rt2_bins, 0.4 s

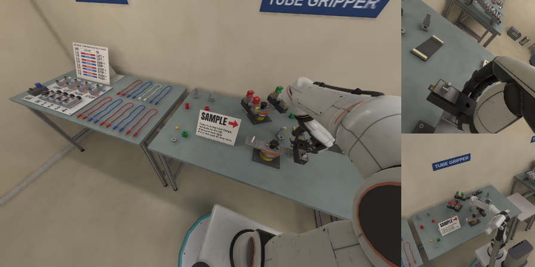R 513 -104 148, 3 -1 -100, 2 -100 1, 33, tips 21 38 176, 33 93 178, 9 93 178, -14 61 79, -31 60 72. Base. Camera 13 185 643, 61 25 -76, 38 -93 0

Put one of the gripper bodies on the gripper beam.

0 128 127 120 128 128 128 221 128 128 128 128 128 128 128 128 128 128 128 128 128 128 128 128 128 128
